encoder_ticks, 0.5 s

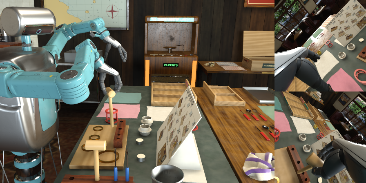R joints 97 23 -71 120 65 -94 67, 427 -12 269, -1 0 -100, 91 41 -1, 28, tips 15 24 124, 21 67 125, 4 67 125. L joints 12 112 19 120 104 -66 29, 411 349 353, 0 0 -100, -99 15 1, 96, tips 15 12 123, 21 -106 124, 4 -106 125. Torso joints 329. Base. Camera 567 -1133 601, -1 96 -28, 100 2 1
3149,2314,1243,3408,2792,982,2810,28,15,24,124,21,67,125,4,67,125,2185,3322,2263,3416,3236,1295,2380,96,15,12,123,21,-106,124,4,-106,125,329,0,0,2048

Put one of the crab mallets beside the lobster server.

3231,2063,1144,3156,2746,933,3008,13,16,49,116,20,52,120,4,57,122,2185,3321,2263,3416,3237,1296,2380,96,15,12,123,21,-106,124,4,-106,125,329,0,0,2048
